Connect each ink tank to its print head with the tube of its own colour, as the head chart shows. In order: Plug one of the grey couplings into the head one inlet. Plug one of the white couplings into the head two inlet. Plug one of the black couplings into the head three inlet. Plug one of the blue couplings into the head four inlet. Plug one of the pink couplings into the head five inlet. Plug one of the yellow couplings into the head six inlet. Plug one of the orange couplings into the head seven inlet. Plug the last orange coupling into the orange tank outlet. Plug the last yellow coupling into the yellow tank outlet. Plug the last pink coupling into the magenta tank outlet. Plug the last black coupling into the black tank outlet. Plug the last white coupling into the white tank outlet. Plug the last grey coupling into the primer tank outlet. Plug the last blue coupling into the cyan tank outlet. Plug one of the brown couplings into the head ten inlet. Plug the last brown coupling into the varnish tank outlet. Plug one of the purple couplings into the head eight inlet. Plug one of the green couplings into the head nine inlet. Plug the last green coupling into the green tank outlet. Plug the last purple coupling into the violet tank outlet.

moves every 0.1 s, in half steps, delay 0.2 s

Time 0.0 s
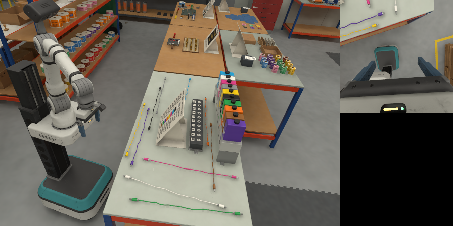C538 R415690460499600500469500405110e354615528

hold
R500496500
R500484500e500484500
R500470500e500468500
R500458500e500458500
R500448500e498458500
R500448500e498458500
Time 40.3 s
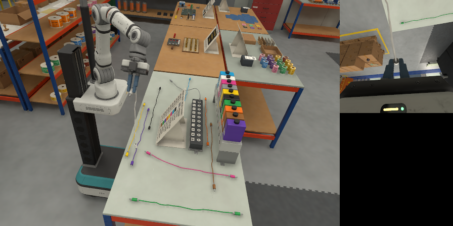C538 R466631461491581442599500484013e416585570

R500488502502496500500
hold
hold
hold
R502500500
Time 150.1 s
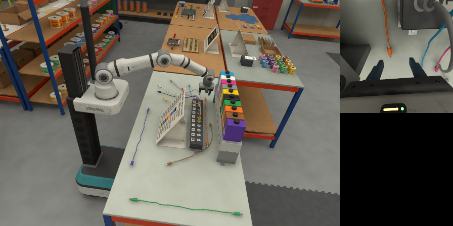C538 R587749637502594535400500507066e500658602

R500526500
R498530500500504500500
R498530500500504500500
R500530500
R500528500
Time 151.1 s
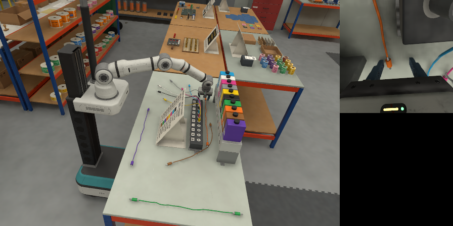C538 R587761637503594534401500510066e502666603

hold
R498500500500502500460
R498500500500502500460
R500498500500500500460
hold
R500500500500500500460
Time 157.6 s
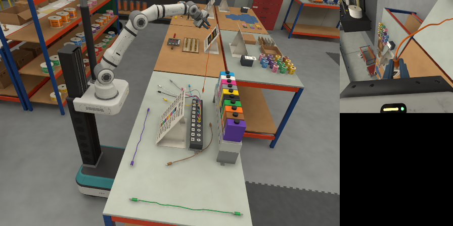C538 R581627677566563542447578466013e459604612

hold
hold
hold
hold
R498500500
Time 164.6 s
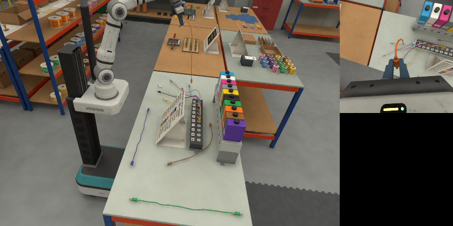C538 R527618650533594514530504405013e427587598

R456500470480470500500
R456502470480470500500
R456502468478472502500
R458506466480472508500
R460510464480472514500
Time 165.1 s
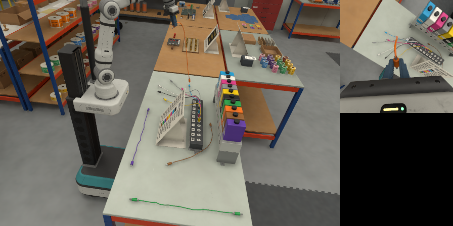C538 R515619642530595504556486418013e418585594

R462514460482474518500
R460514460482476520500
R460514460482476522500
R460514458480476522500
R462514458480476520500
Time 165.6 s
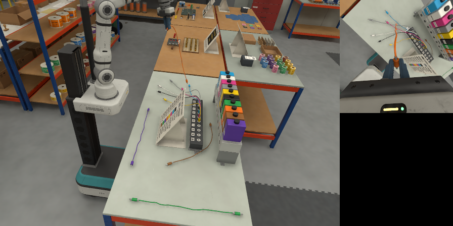C538 R505622633518598495575483436013e415584592

R462512458482476520500
R462512456482476522500
R462514456480476522500
R464516456482476520500
R466518456484478518500
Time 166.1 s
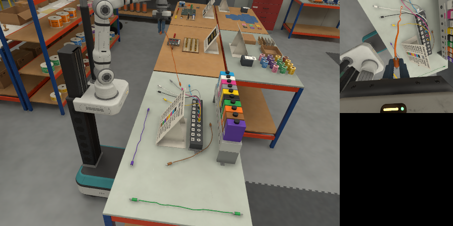C538 R493626620499598478591492460013e412584590

R474526458488484514500
R482534460492488508500
R490542460496492504500
R492546460
R494548460500496498500
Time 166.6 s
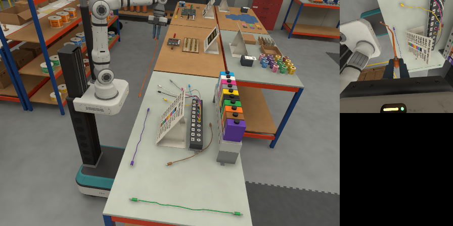C538 R485633609492594467597500476013e407583587

R494548460
R494550458500496500500
R494556454
R492564446500498500500
R490568440
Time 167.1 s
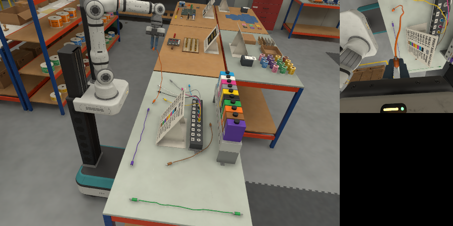C538 R483647598492594466598500479013e401583584

R488570438
R490570438
R490570436
R490572434
R490572432
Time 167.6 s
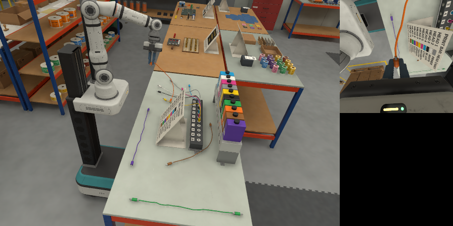C538 R480666581493594467598500479013e397584585

R490572432498498500500
R490572434
R490572436500498498500
R490572436
R488572434
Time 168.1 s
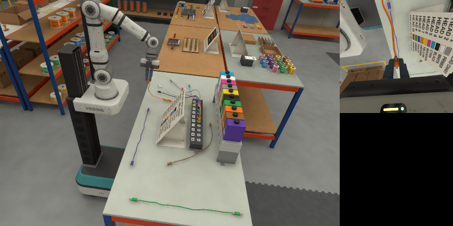C538 R477686563493594467598501480013e402583586

R484570434
R480570434
R478568434
R480566434
R480568434
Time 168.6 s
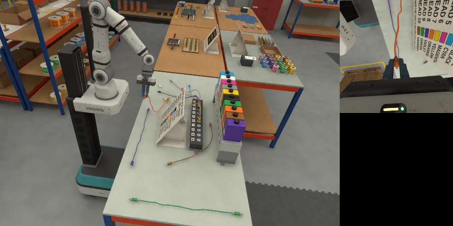C538 R472706545494594467598500481013e415584582

R478570432
R480570430498500500500
R480570430
R480570432
R480568434
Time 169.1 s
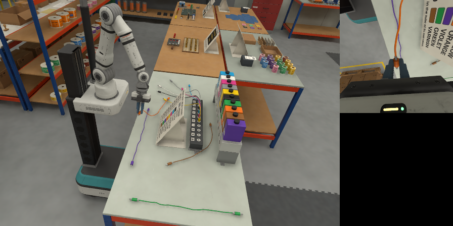C538 R466725527493594467598500481013e432589568

R480568434
R480570434
R482564440
R486556448
R488548456
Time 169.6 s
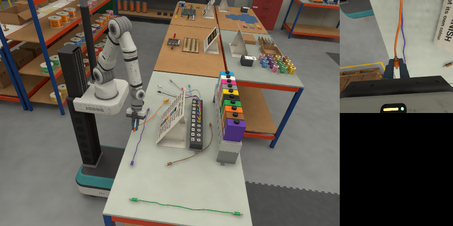C538 R459744510493594467598500481013e444600546

R490542462
R490538468
R490536474
R494530484
R498524492
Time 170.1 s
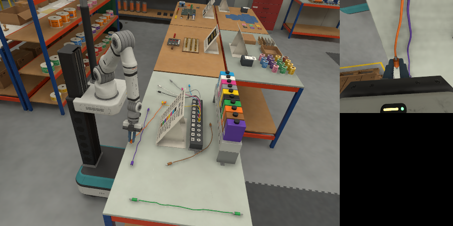C538 R456756500493594466598500481013e448610533

R500512498
R500504498
hold
hold
R500502500
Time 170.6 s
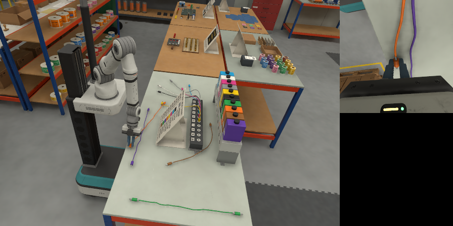C538 R455761498494594466598500481013e449613530

R500504500
hold
hold
R500500500500500500515
R500500500500500500514
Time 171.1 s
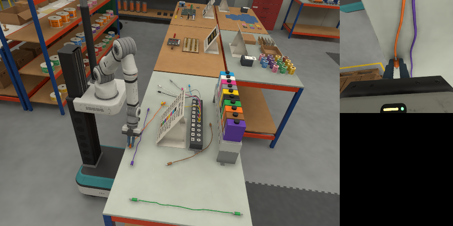C538 R455761498494594466598500481013e450614530

hold
hold
hold
hold
hold
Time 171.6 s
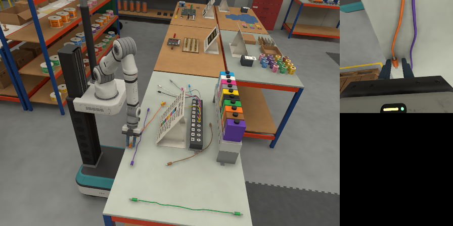C538 R455761498494594466598500481027e450614530

hold
R500496500
R498494500496500500500
R498494500486500502500
R500496498476500506500
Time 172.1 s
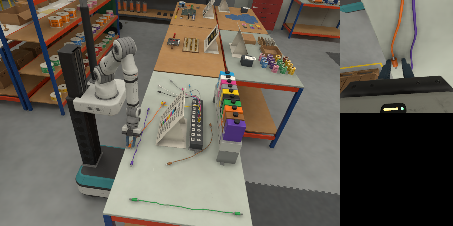C538 R455761498494594466598500481027e450613530

R500498498468500506500
R500498498466500506500
R500498498464500506500
R500496498464500506500
R500496498464500506500
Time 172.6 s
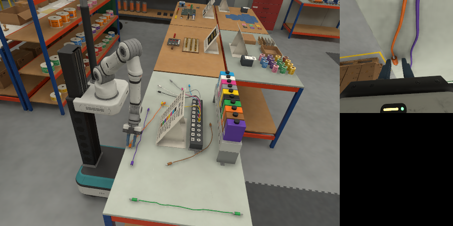C538 R455760497489582444598500481027e461620533

R500496500466500506500
R500496500470500506500
R500496500476500504500
R500498500486500502500
hold
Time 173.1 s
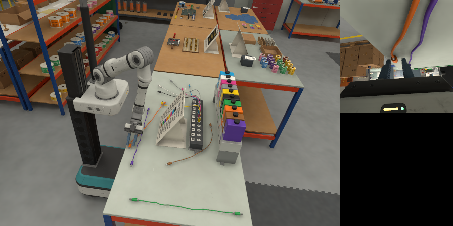C538 R455759497485562423598500481027e473629536

R500500500
hold
R500500500500498500500
R496504500500494500500
R494508502500492500500
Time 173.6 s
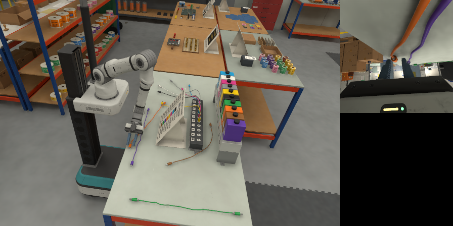C538 R455759497485557419598500481027e476633537

R494510502500492500500
R496508502500492500500
R498506500
R498504500500498500500
hold
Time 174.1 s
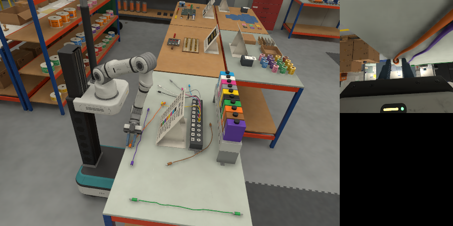C538 R454760498490557418599500488027e476635534

hold
R498502500502500500473
hold
hold
R500502498
hold
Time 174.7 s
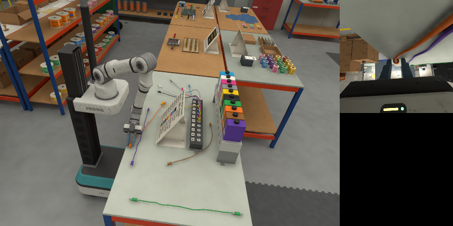C538 R454760498491557418599500489014e476636534

hold
R502488498
R504472498
R506446500
R508424502
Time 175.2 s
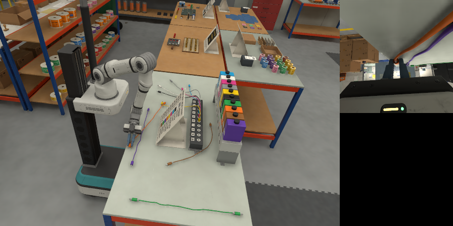C538 R455759497491557419599500488013e474632535

R512408502502500500500
R514400502504500500500
R516398500508500500500
R514398500510500500500
R512398502510500498500
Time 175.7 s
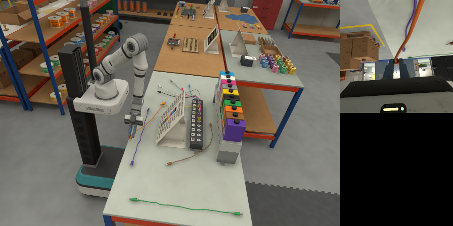C538 R458736498491559420599500489013e456605550

R514398502510500498500
R514400502510500500500
R514404502512500500500
R518408512512498500500
R522414528512498500500
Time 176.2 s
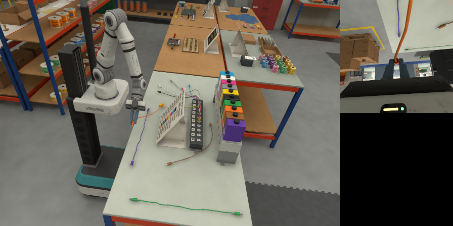C538 R461709498492567426599500489013e427587570

R528426550510498500500
R534434566510496500500
R539440574512496500500
R539442578512496500500
R539444576512496500500
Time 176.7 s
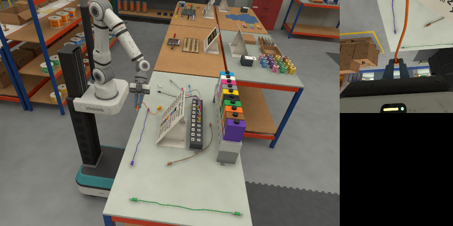C538 R469688510494574433600500491013e409583584

R539444574512496500500
R539442574512496500500
R541444576512496500500
R545450580512494500500
R549460582512492502500
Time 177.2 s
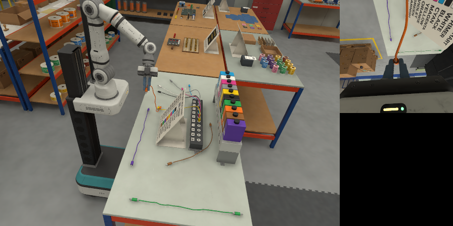C538 R480672531498581441600500495013e400583587

R553472584514492502500
R559482586514490502500
R561488586514488502500
R561492586514488502500
R559492586516490502500
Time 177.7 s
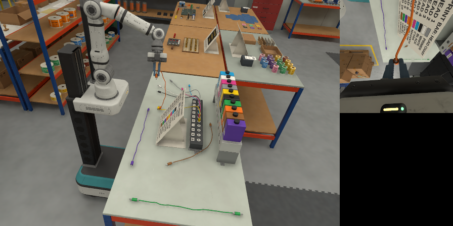C538 R494663554502587451600500504013e406583586

R561492588516490502500
R561492590514488502500
R561494590514488502500
R561494586514490502500
R563496574516490502500
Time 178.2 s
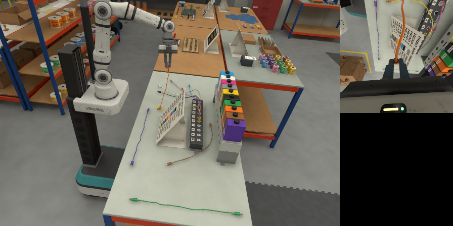C538 R510660577505593464599500515013e419584588

R564504548518494504500
R570512518520498504500
R576520481522504502500
R578526455522508502500
R578528443524510504500
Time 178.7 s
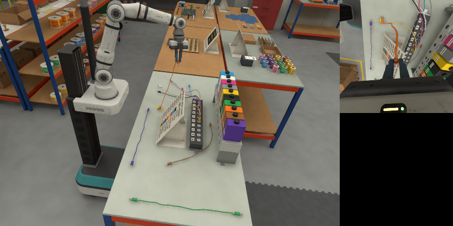C538 R528660590504598480598500521013e437589589

R580528441524510504500
R578528441524510502500
R574526443524510502500
R570528444524510502500
R566534444524510502500
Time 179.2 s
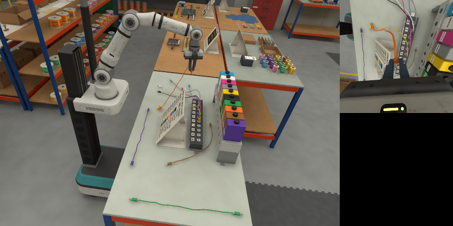C538 R549667575501600503599499512013e459600580

R552548444524510502500
R536560442522510500500
R520570444522512500500
R512576446524512500500
R510580446524512498500
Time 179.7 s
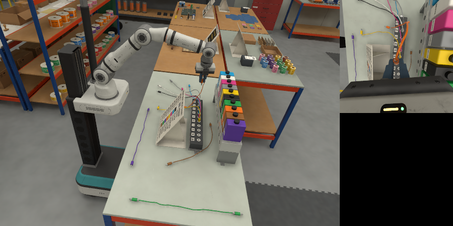C538 R563680560500597525600499502013e474614567

R508580446522512498500
R506580450520512500500
R506584454520510500500
R506592466518506498500
R502598476514504498500
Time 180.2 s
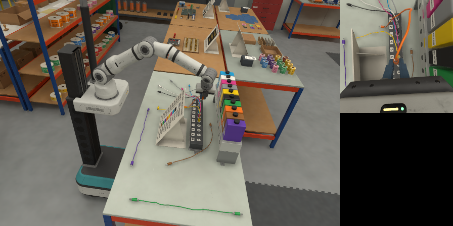C538 R565702545505590544600499491013e480627553

R500600486512502500500
R498600490510500500500
R498594494508500498500
R498580496506500498500
R498556498
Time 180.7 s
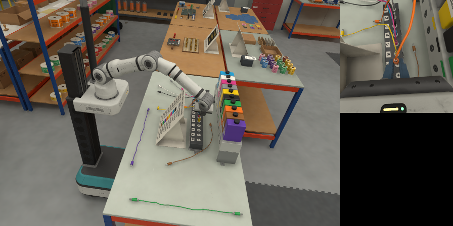C538 R566726540506584554599500489013e485640546

R500536500
R498516502
R498504502
hold
hold
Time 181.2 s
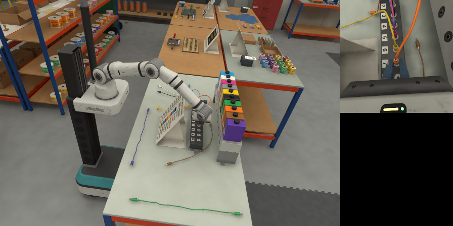C538 R565740540507582557599499488013e488648543

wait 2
R500502500
R502504500
R502506500
R500506500
R498506500
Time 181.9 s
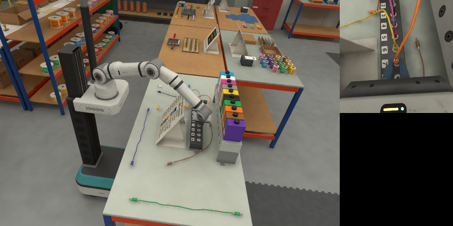C538 R566741540507582557599499489013e488648543

R500504500
R500504500
R500504500
R500506500
R500506500
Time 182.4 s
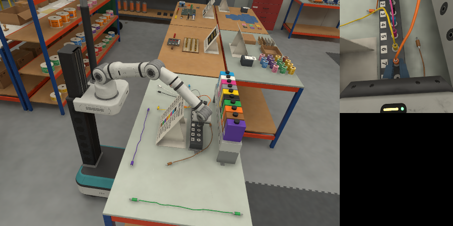C538 R566742540507582557599500489013e489649543

R500506500
R498506500
R500508498
R500506498
R500508498
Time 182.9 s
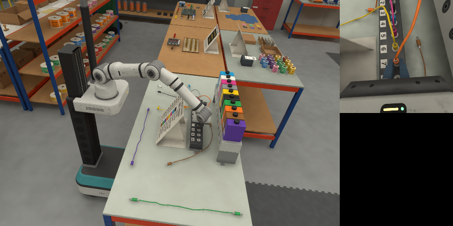C538 R566744540507582557599499489013e489651543

R500510498
R500510498
R500510498
R500512498
R500512498
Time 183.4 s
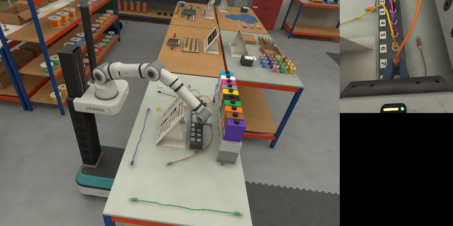C538 R566745540507582557599499489013e489651543

R500514498
R500516498
hold
hold
hold
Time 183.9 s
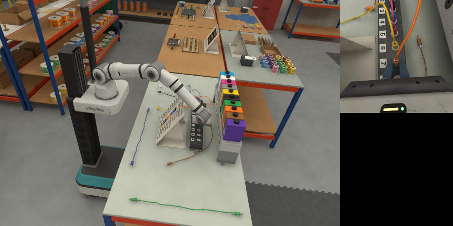C538 R566746540507582557599499489013e489652543

hold
R500506498
R500502498
R500500498
R500498498
